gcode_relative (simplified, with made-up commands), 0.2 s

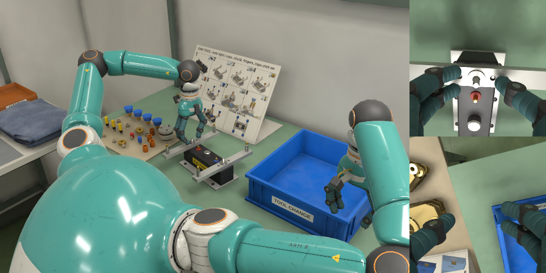R 368 -380 183, 0 0 -100, 15 99 0, 51, tips 0 -34 145, 12 34 147, -12 34 147. L 472 227 93, -2 0 -100, 99 -14 -2, 37, tips 0 28 146, 12 -26 147, -12 -27 147. Camera -286 -602 774, 60 61 -52, 69 -72 -4

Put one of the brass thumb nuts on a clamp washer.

T2 G91 G1 X-6.9 Y14.8 Z6.9 A0.0 B0.0 C-0.7 S37.3
